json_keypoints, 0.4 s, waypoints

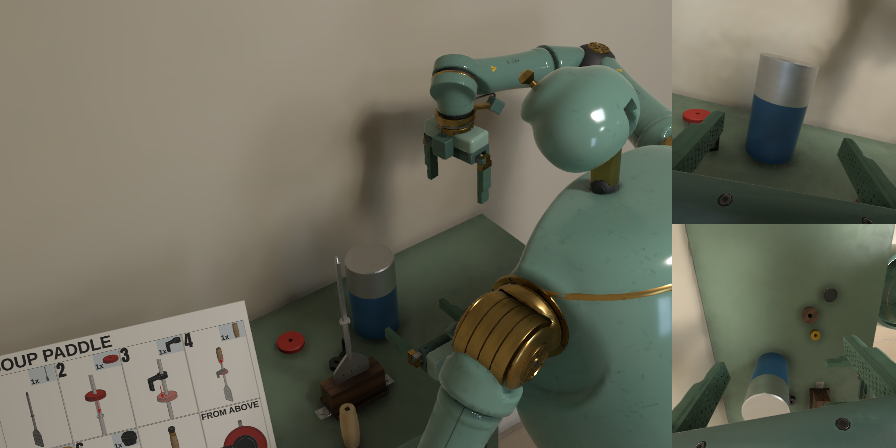R 459 -125 276, 1 0 -100, -100 5 -1, 110. L 405 58 105, 98 -21 0, -21 -98 0, 110. Base. Camera -437 948 1223, 61 -53 -59, -71 -70 -10
{"right": {"points": [458.1, -125.5, 396.3, 523.8, -128.7, 276.7, 394.0, -121.7, 275.9]}, "left": {"points": [287.7, 82.5, 104.5, 391.8, -5.7, 105.0, 418.6, 121.2, 105.0]}, "base": [0.0, 0.0, 0.000]}

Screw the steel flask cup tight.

{"right": {"points": [439.0, -159.3, 401.2, 504.0, -162.9, 281.2, 374.1, -155.9, 281.2]}, "left": {"points": [287.7, 82.1, 104.3, 391.8, -6.0, 104.8, 418.4, 121.0, 104.9]}, "base": [0.1, 0.1, 0.000]}
